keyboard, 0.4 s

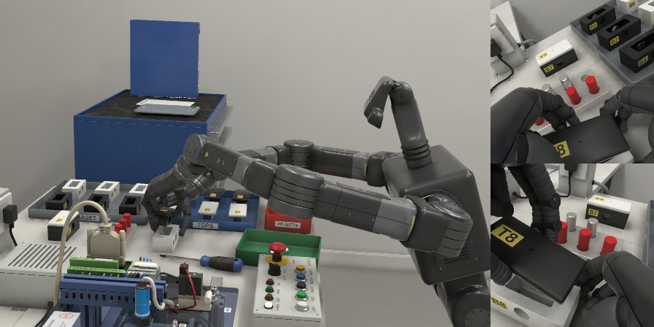R -175 590 1518, -4 85 -53, -100 -7 -3, 49, tips 16 15 125, 21 80 126, 4 78 125, -12 71 122, -28 85 110. L -178 520 1464, 3 96 27, 99 0 -14, 41, tips 15 -19 124, 24 -78 125, 6 -72 124, -10 -43 56, -22 -42 51. Camera 614, 1 25 97, 100 -4 0

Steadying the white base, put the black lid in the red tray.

R> z21 thumb 0 -12 0 index 0 11 0 middle 0 12 1 ring 0 15 0 little 0 10 -3 L> x15
